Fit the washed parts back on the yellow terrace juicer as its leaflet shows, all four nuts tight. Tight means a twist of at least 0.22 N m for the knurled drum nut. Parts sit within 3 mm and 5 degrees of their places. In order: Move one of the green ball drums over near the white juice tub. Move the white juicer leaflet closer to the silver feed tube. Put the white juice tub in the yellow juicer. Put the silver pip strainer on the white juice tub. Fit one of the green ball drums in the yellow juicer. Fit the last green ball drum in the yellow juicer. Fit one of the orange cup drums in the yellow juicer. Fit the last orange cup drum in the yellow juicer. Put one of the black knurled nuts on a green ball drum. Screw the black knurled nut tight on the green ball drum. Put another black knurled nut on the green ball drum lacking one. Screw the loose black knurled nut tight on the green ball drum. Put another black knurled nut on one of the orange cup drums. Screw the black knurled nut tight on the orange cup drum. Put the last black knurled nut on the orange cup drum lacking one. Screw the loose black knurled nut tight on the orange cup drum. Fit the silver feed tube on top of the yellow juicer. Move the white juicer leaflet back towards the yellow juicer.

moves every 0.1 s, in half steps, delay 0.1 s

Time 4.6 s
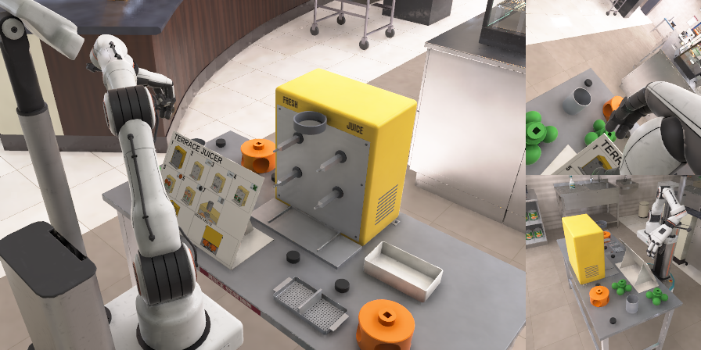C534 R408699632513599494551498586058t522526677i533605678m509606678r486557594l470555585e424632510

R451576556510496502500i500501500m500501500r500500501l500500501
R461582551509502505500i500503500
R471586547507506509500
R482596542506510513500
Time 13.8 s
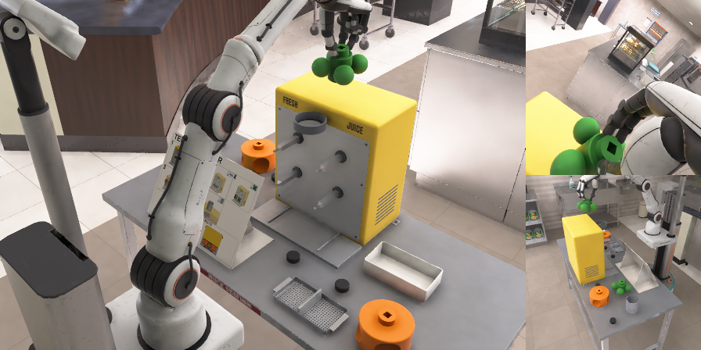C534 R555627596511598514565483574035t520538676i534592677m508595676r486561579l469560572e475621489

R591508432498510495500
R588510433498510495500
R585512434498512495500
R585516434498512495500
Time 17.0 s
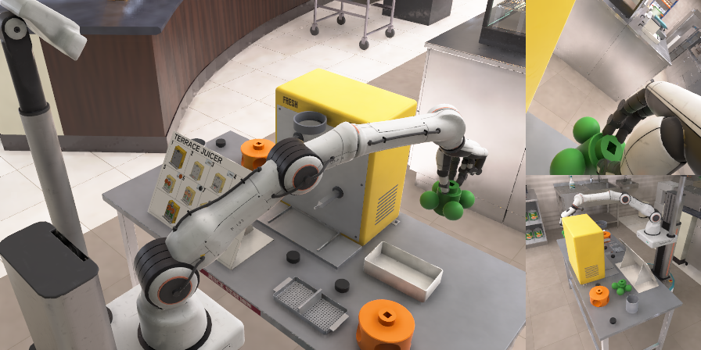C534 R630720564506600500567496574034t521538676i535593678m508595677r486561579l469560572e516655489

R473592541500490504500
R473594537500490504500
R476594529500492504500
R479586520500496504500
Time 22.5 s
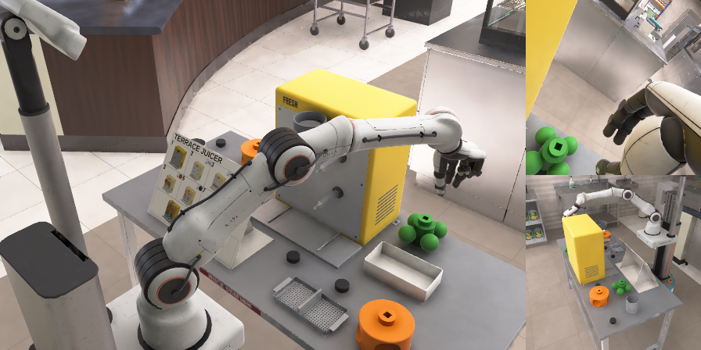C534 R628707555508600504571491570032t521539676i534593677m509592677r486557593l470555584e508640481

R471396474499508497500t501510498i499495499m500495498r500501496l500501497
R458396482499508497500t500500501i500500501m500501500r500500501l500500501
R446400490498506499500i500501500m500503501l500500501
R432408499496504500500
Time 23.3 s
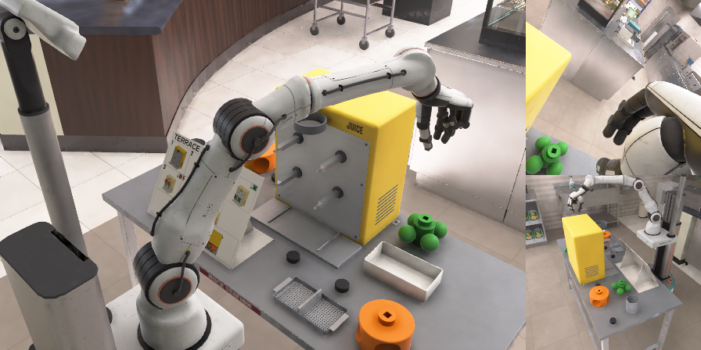C534 R605668551511599502577490563032t521540677i533593678m509593678r486557594l470556585e484620475

R401452524492500503500
R396460524494498504500
R396466526493498506500
R391472527492498505500
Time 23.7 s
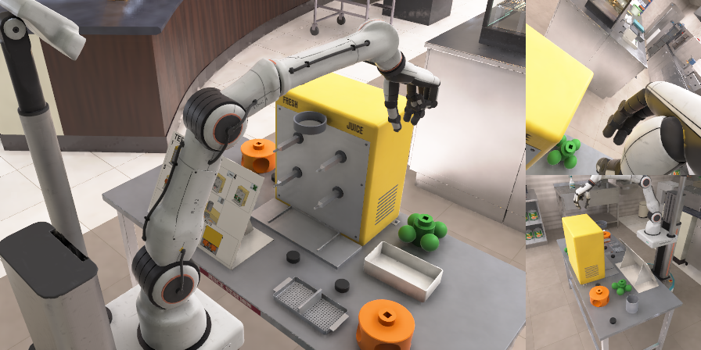C534 R584658556510599498577494564032t521540677i533593678m509593678r486557594l470556585e471615473

R392478525492498505500
R388482523494496504500
R388486523494496504500
R386492524492496505500
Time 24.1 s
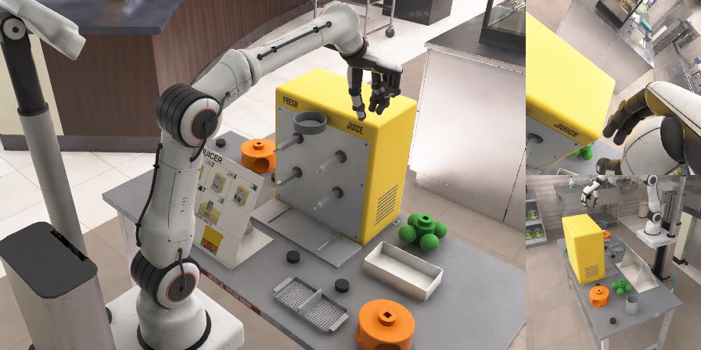C534 R561654561508599494576498565032t521540677i533593678m509593678r486557594l470556585e460611468

R390498524492494505500
R389506526494494504500
R392510525496494505500
R393518527496494505500
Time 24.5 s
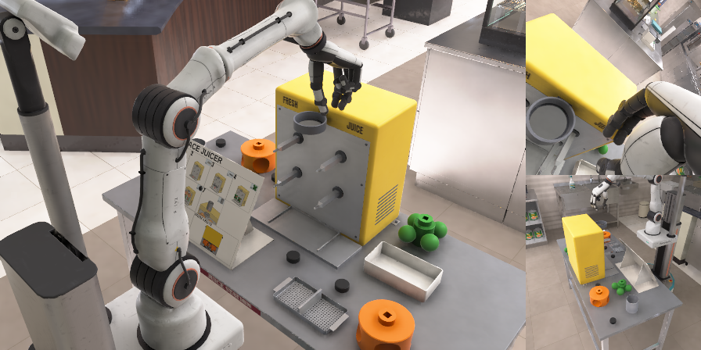C534 R537654566507599489574502568032t521540677i533593678m509593678r486557594l470556585e452610463

R397524529496492505500
R399530534495492507500
R399536538497492507500
R406544543498492506500
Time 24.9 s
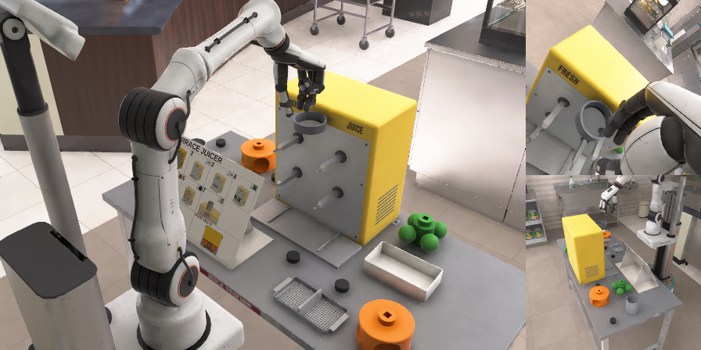C534 R515659573505599487570506571032t521540677i533593678m509593678r486557594l470556585e449609461

R411548543500492506500
R416552547501494509500
R419556548502496507500
R423558550504498506500
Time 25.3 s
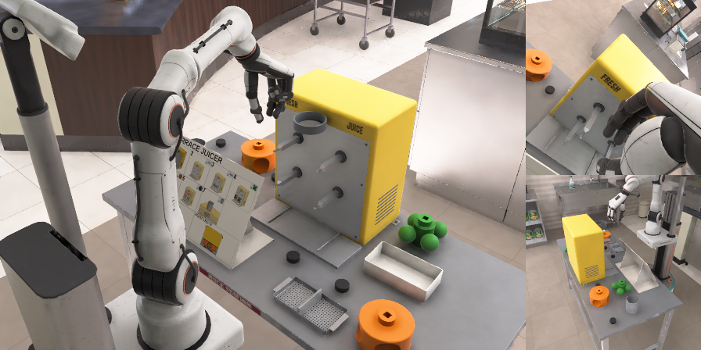C534 R495670583502599486567509574032t521540677i533593678m509593678r486557594l470556585e449610465

R426560548506500507500
R424562546506500507500
R424562541507502505500
R424560537509504504500
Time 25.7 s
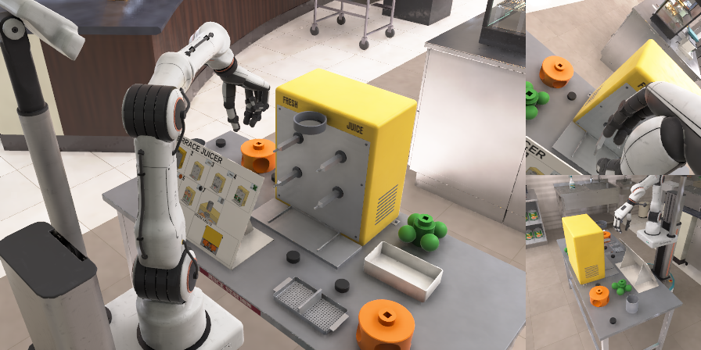C534 R479684594499599489566509574032t521540677i533593678m509593678r486557594l470556585e448611471

R422560534510504502500
R431560529510504502500
R446558522510502502500
R468550516
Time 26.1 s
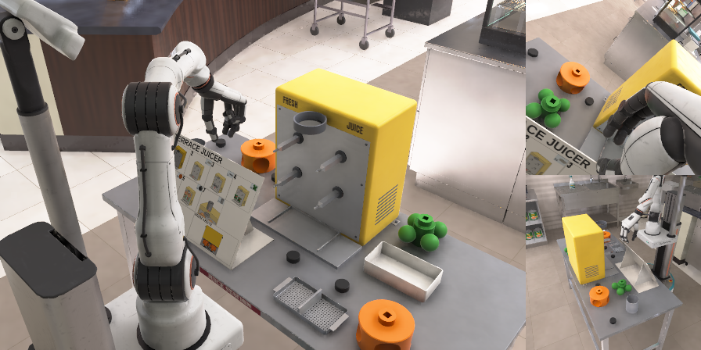C534 R463697602498600495569505573032t521540677i533593678m509593678r486557594l470556585e446612476

R486540509504502501500
R498520506
R500506500502500501500
hold
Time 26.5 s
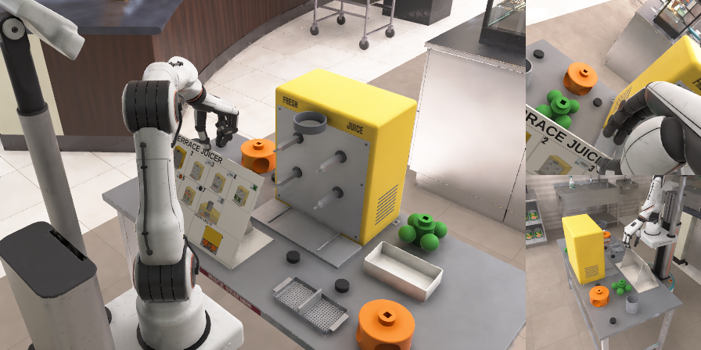C534 R460704604498600497569504572032t521540677i533593678m509593678r486557594l470556585e445612479

R501498496
hold
hold
R503498497
hold
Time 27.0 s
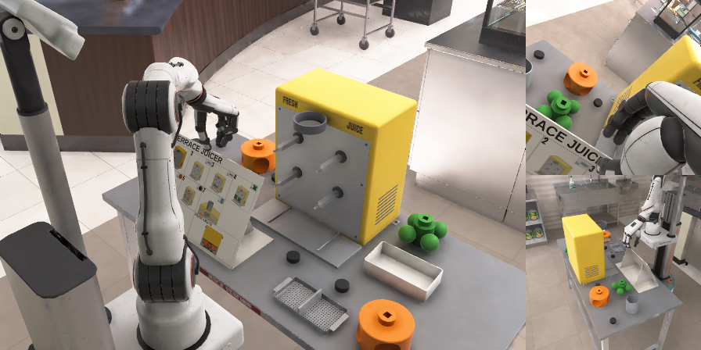C534 R460704604498600497569504572032t521540677i533593678m509593678r486557594l470556585e445612478

R503498497
hold
hold
hold
R500518504
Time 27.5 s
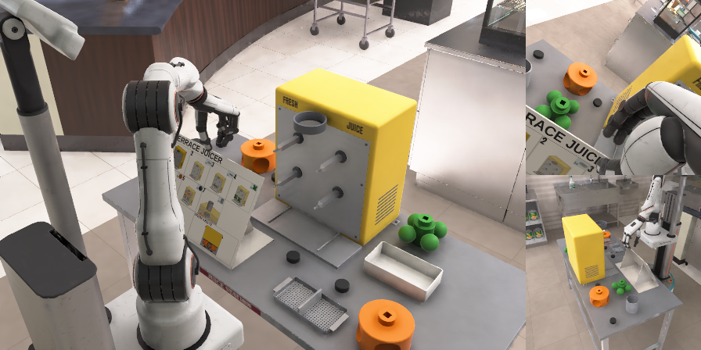C534 R460704604498600497569504572032t521540677i533593678m509593678r486557594l470556585e446612478

R501536509
R497548503
R493546495502498501500
R491538490
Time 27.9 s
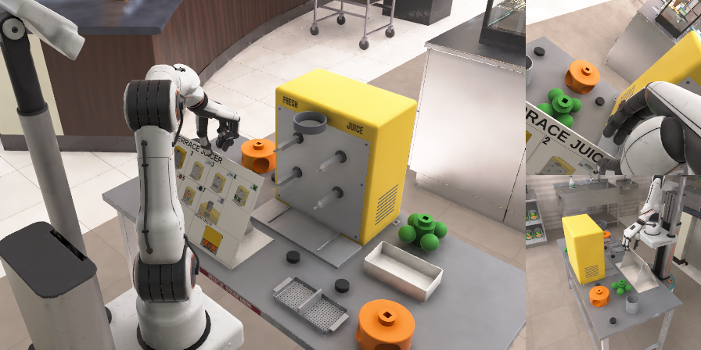C534 R460712605498600497569504572032t521540677i533593678m509593678r486557594l470556585e445613482

R492528488
R495514492
hold
hold
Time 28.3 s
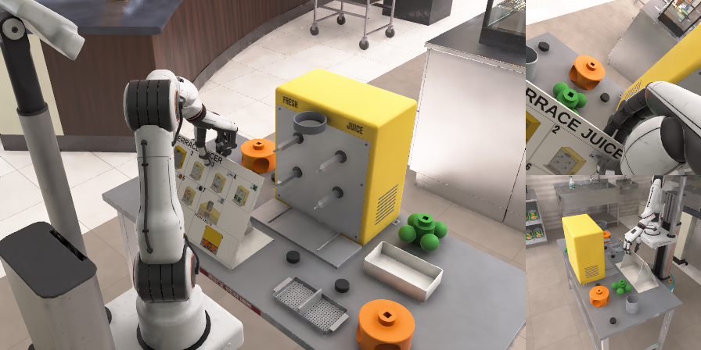C534 R458718604498600498568503573032t521540677i533593678m509593678r486557594l470556585e445613482

Rt500504500i500497500m500498500
Rt500506500i500495500m500496500
R501498498t500506500i500495500m500496500
Rt500506500i500495500m500496500
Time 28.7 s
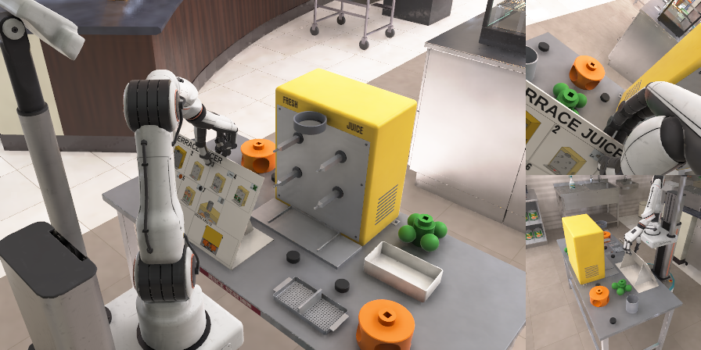C534 R458718604498600498568503573023t522545677i533589678m509589678r486557594l470556585e445613482

Rt500501500i500495500m500496501
Ri500495500m500496500
Ri500495500m500495500
Ri500495500m500494500
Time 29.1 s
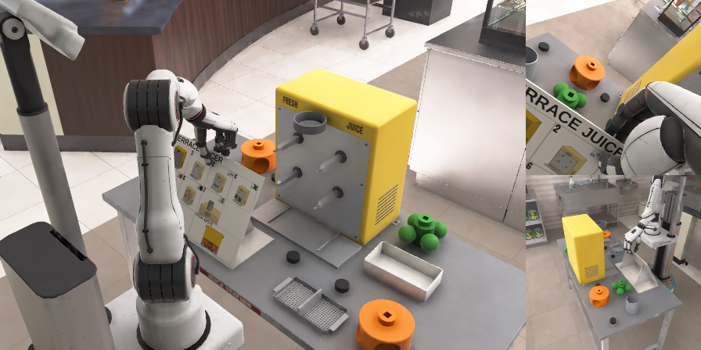C534 R458718604498600498568503573016t521546677i534583678m509584678r486557594l470556585e445613482

Ri500494500m500495500
Ri500494500m500495500
Ri500494500m500495500
Rm500495500
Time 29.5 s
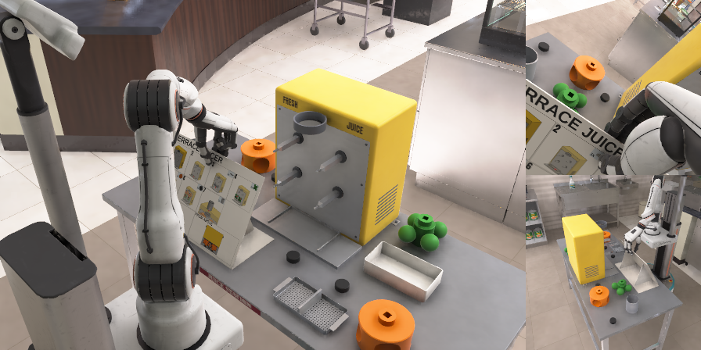C534 R458718604498600498568503573009t521546677i534575679m509577678r486557594l470556585e445613482

Rt500508499i499497499m500498499r500500499
Rt501521494i498492496m499493496r500500496l501500497
Rt503533488i496485494m499488493l501500496
Rt504538483i495481491m499485491r500500496l501501496
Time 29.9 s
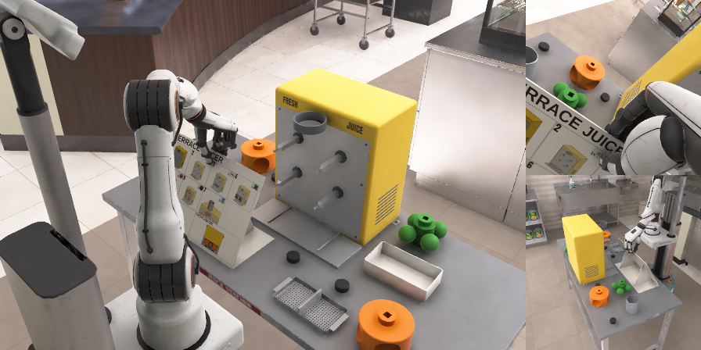C534 R458718604497600497568504573000t521552676i533573678m508573677r486557591l470556582e445614482

Rt504536484r500500496l501501496
Rt505537484i496481491m498484491r500500496
Ri497481492r500501496l500501497
Rr500501496l500501497
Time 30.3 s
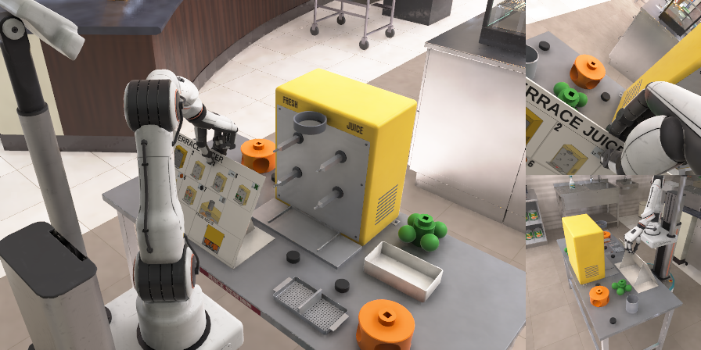C534 R458718604497600497568504573000t521553676i533572677m509573676r486557586l470557578e445614482

hold
Rr500501496l500501497
hold
R498498495503500497500
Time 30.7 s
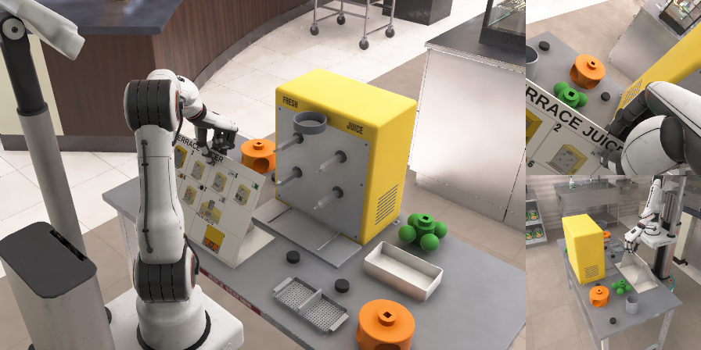C534 R458718604497600497568505573000t521552676i534572678m509573676r486558581l469559574e445614483

R481488476509500488500r499502498l500501498
R460478453514500480500
R443470437520500476500
R435470434525500473500
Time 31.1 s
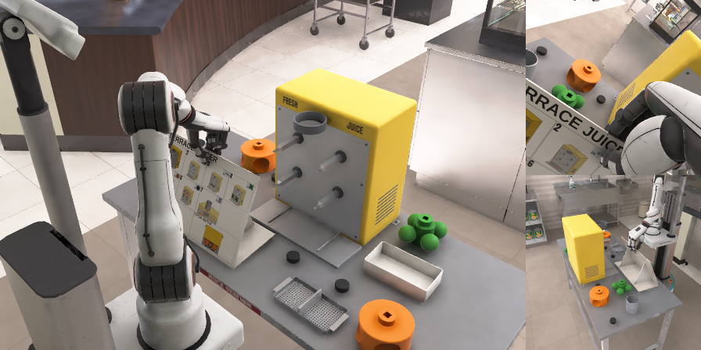C534 R451713597507600506569491572000t521553676i534572677m509573676r486560580l469560572e443611472

R429464445527498474500
R424458464523498479500
R423462500516500487500
R420470529508502495500i495485493r500501499
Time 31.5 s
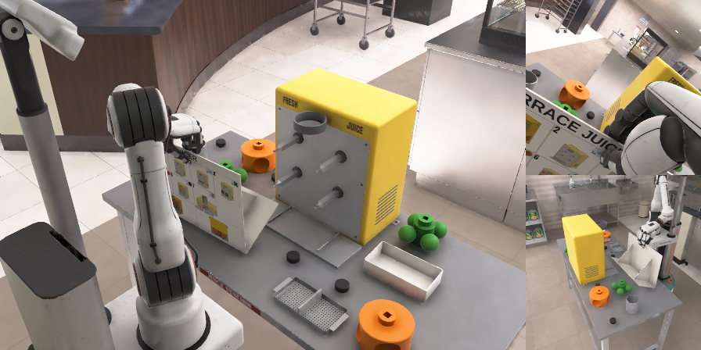C534 R436705591522595523566468568000t521552676i533570677m509572676r486560580l469560572e442610465

R421484544503504499500
R420490551
R425496550500502500500
R425496550502502501500i498482492
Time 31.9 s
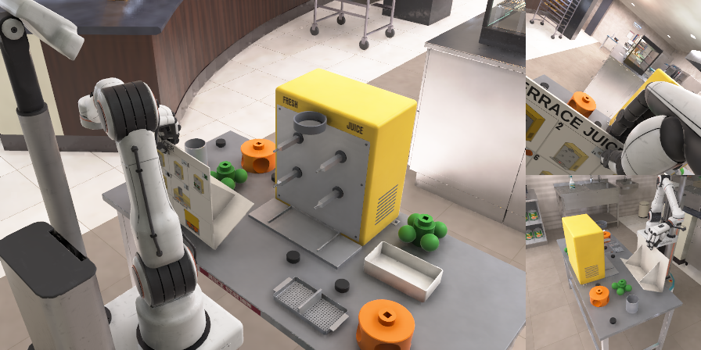C534 R419703601523595523568467566000t521553676i531572677m509572676r486561579l469560572e433613478

R423498550
R424498548
R423498550
R427502551501500503500i494485493
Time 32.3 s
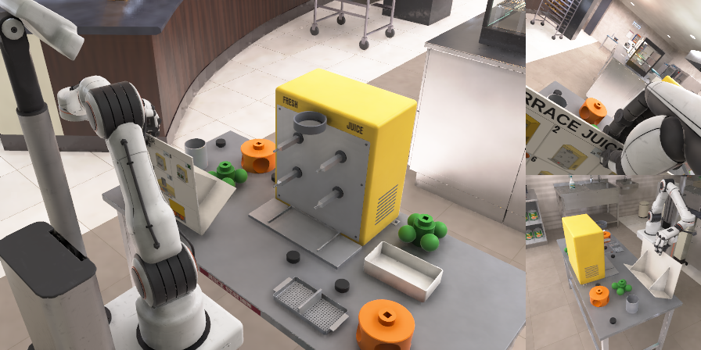C534 R402703612523595523568468565000t521553676i535570677m509572676r486561579l469560572e422620490

R442516557498500506500
R458528565493500508500
R500536566485500516500
R536536568479500522500
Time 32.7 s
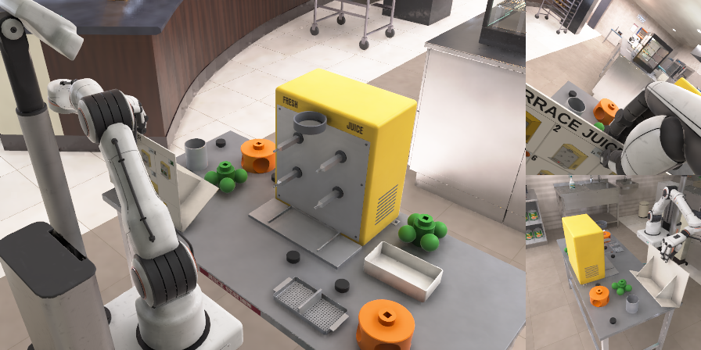C534 R393709625518597516571476567000t521553676i534570677m509572676r486561579l469560572e416631504

R558536565477500526500
R559544559480498524500
R549542547484498520500t505534486i494482492m498483491
R535528531490498515500
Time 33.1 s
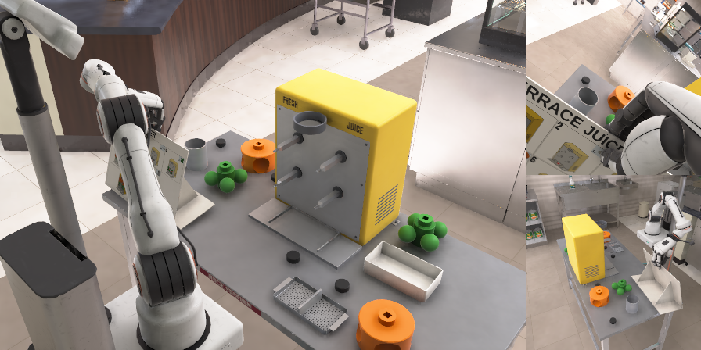C534 R403715638501600499572500569000t521554675i534572678m507573677r486561579l469560572e421639516

R519518512
R509508499502500501500
Ri496479491
hold
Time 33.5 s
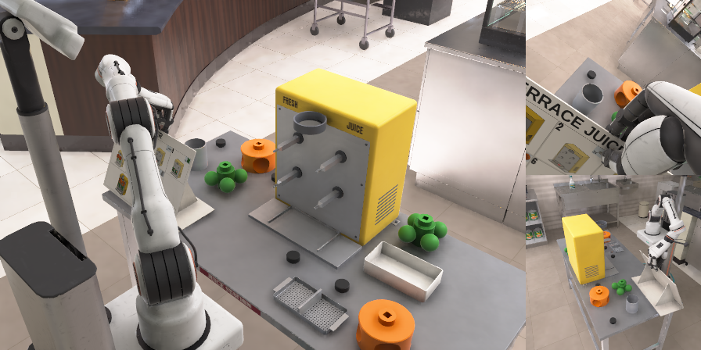C534 R405716640497600497572505569000t521554675i536572678m504573677r486561579l469560572e423641518

R501496498500500500500
hold
hold
Ri488481491m503482489
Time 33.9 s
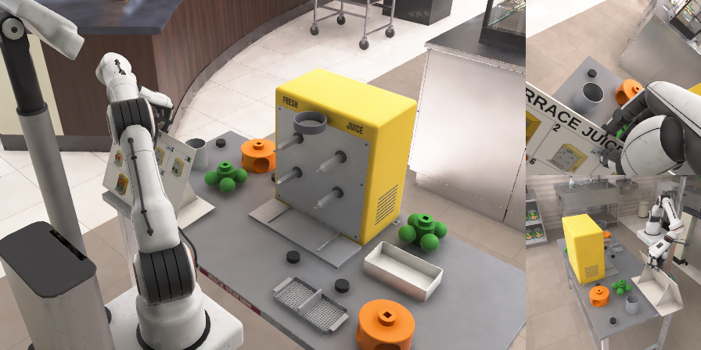C534 R405716640495600495572507569000t522554676i540571678m504573677r486561579l469560572e423642519

hold
R501496498500500500500i491479490
Rt504533486m497483490
hold
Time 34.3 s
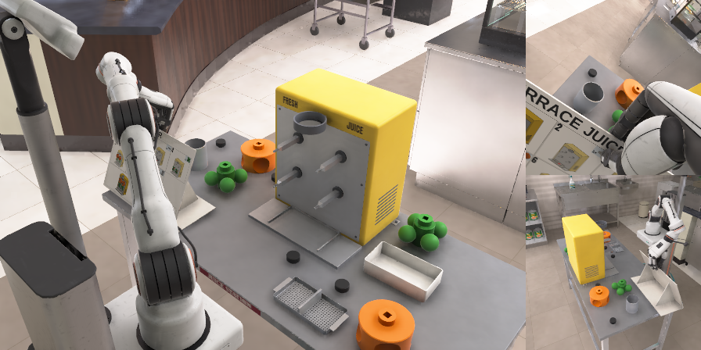C534 R405716640495600494572508569000t520554676i525572677m511572677r486561579l469560572e423642520

Ri503482492m496485491
hold
R501496498500500500500i501479491m498482490
hold
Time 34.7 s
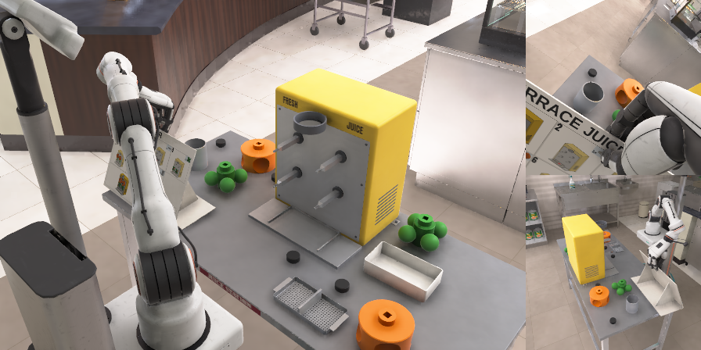C534 R405716640494600494572508569000t521554676i535571678m503573677r486561579l469560572e423642520

Rt504534486i493482492m504482489
hold
Rt503532487i490482491
R501500496t502516495i497491496m499491495
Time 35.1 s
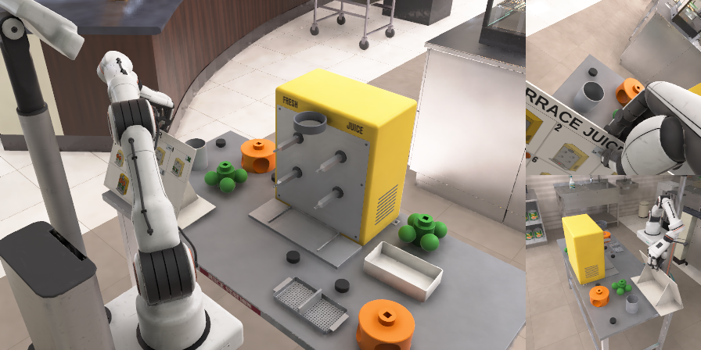C534 R405716640494600494572509569000t521554676i534572678m509573677r486561579l469560572e423642520

Rt501499500i503499500m495499500
Rt501498500i503500500m496500500
R499498497t501498500i502501500m498501500
Rt500498500i501502499m499502499
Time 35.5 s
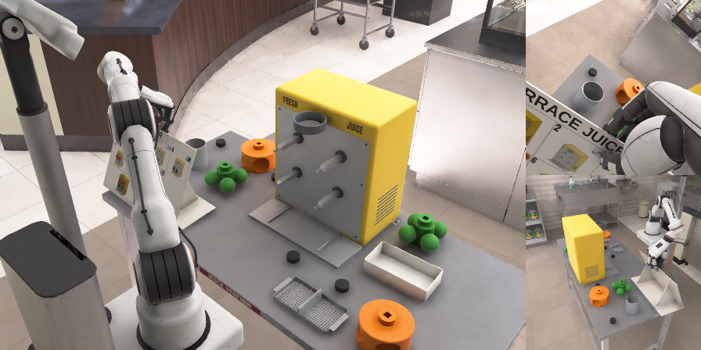C534 R405716640495600494572508569002t521551676i538573678m504575678r486561579l469560572e423642520

Rt500497500i501503499m499503499r500500501l500500501
Rt500492500i501515500m500511500r500500504l501498505
Rt500487501i499518501m502519500r500498505l500498504
Rt500491501i497514501m503517500r500497509l501497507
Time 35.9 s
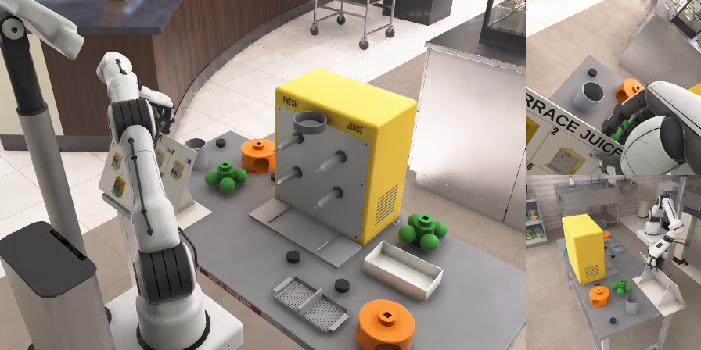C534 R405716640495600494572508569023t521543676i538587678m504587678r486560583l469558576e423642520

Rt500497500i497506500m504507500r500500506l500500505
Ri497501500m503499501r500500505l500501504
Rr500500503l501500502
R505484498506500496500m501499500r500500503l501500502
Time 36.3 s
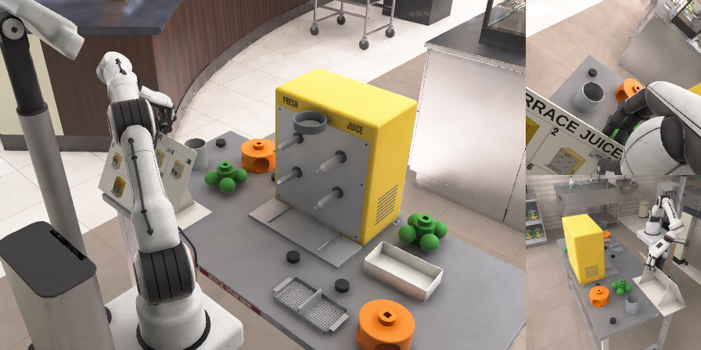C534 R405716640495600494572508569032t521540676i534593678m508593678r486558590l469557581e423642520

R513462501507498492500r500500503
R519436495505496493500r500499502l500499502
R527418485500494494500
R529418475498490493500r500499501
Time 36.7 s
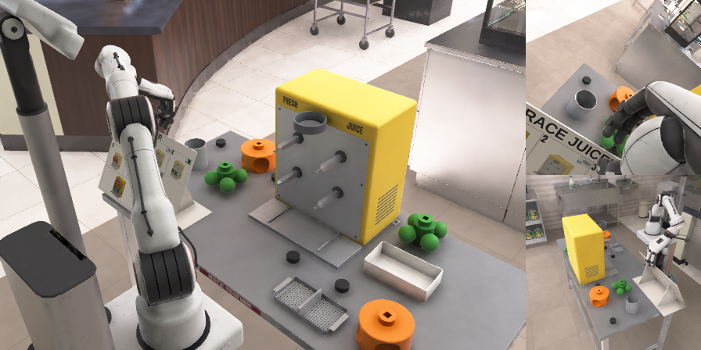C534 R409704639500600497570502571032t521540676i534593678m509593678r486558593l469556584e425637516

R529432470499488491500l501499501
R521460474498492493500
hold
R501498496
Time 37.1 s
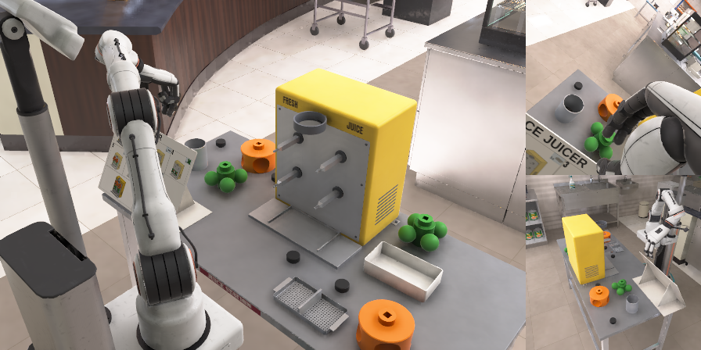C534 R414694635504600497566499575032t521540676i534593678m509593678r486557594l470555585e427632510

hold
hold
B500497500
B500489500
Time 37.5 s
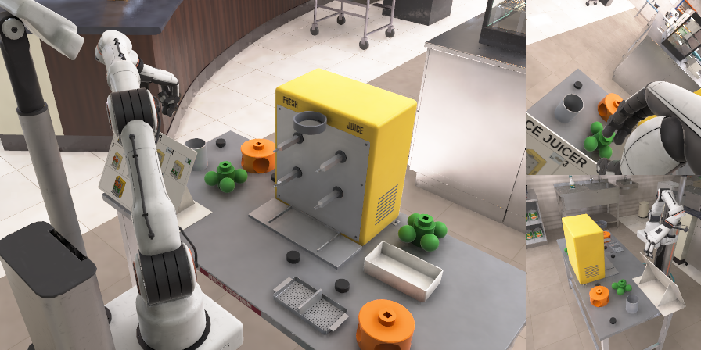C534 R414694635505600497566499575032t521540676i534593678m509593678r486557594l470555585e427632510

B500479500
B500468500
B499459500
B499451500
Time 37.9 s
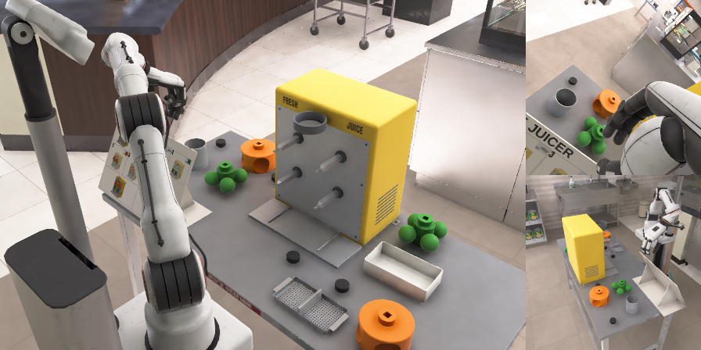C534 R423694626505600497566499575032t521540676i534593678m509593678r486557594l470555585e436632501

B499443500
B500438500
B500434500
B500432500
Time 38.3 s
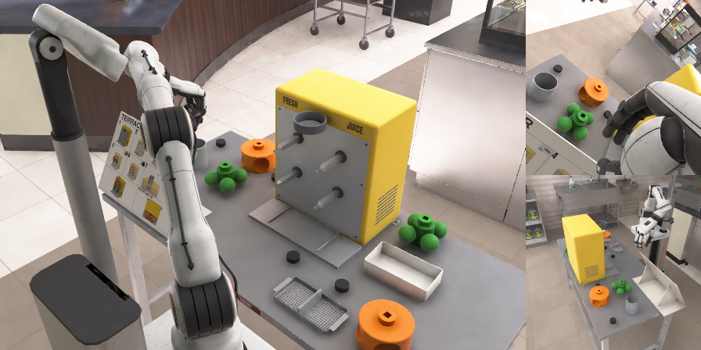C534 R442694607505600497566499575032t521540676i534593678m509593678r486557594l470555585e455632483

B499432500
B499433500
B499436499
B500443499
